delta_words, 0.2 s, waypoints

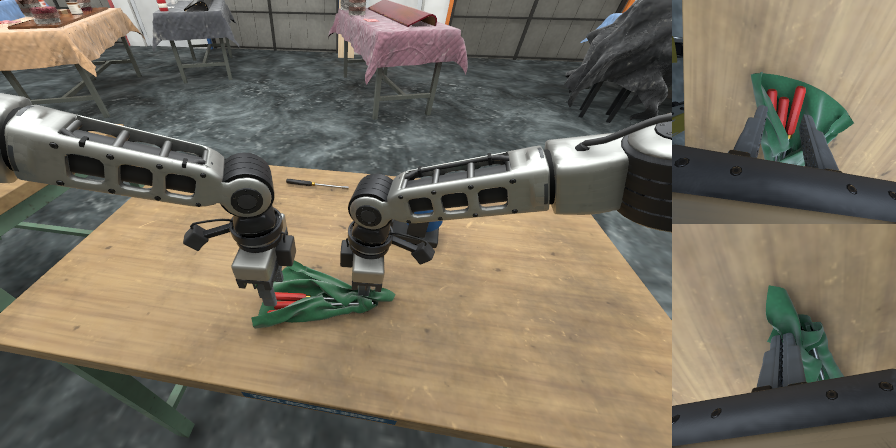R 53 454 312, 0 100 0, -10 0 -100, 2. L -106 405 281, 1 100 -1, 9 1 100, 38. Base. Camera 1320, 0 68 73, 100 0 0

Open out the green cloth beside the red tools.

R down 3 tipaway 0 close 2 L right 4 down 5 away 9 tipaway 0 B500500500
